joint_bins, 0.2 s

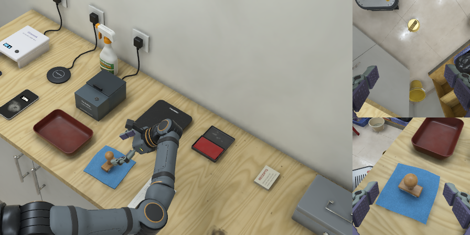R joints 8 70 75 119 -88 95, 477 -436 106, 24 73 -64, 95 -32 -1, 104. L joints -2 134 119 129 -69 22, 402 336 223, 0 0 -100, 0 100 0, 106. Torso joints 725. Camera -559 -385 1431, 65 -16 -74, -15 -99 7

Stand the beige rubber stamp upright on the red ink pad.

126 120 131 120 132 129 161 128 128 128 128 128 128 255 128
